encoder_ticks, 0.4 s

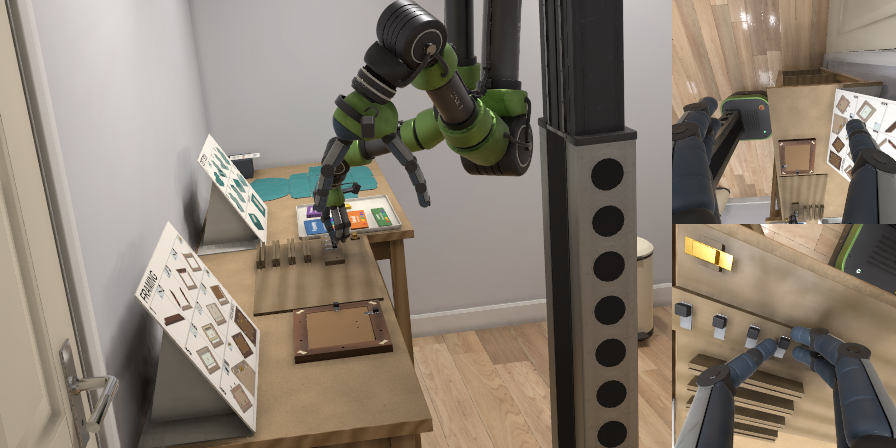R joints 30 -5 81 -31 -46 -132, 388 -451 851, -3 -1 -100, -44 90 0, 14, tips 0 -16 146, 12 15 147, -12 15 146. L joints 54 6 129 37 -108 137, 358 496 1192, 2 2 -100, 99 -14 2, 126, tips 0 75 145, 12 -74 147, -12 -74 147. Torso joints 828. Base. Camera 447 1669 1502, -3 -96 -28, -99 6 -11
2394,1988,2975,1700,1522,549,14,0,-16,146,12,15,147,-12,15,146,2666,2115,3514,2470,823,3611,126,0,75,145,12,-74,147,-12,-74,147,828,0,0,2048

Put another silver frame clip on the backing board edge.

2395,1996,2949,1692,1540,557,15,0,-16,146,12,15,146,-12,15,147,2666,2114,3514,2470,823,3611,126,0,75,145,12,-74,147,-12,-74,147,828,0,0,2048
